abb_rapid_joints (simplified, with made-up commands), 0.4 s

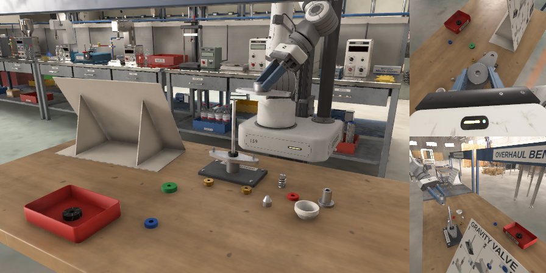R joints -37 -4 129 -50 63 113, 428 86 273, 45 -52 -73, -75 -66 0, 47. Torso joints 505. Base. Camera 1275 421 420, -81 -50 -31, -52 85 -1
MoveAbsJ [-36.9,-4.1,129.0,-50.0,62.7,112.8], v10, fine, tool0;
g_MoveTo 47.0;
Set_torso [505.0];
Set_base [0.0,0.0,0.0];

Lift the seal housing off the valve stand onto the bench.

MoveAbsJ [-46.9,-1.3,125.9,-46.6,69.1,118.5], v200, fine, tool0;
g_MoveTo 39.1;
Set_base [0.2,0.0,0.0];
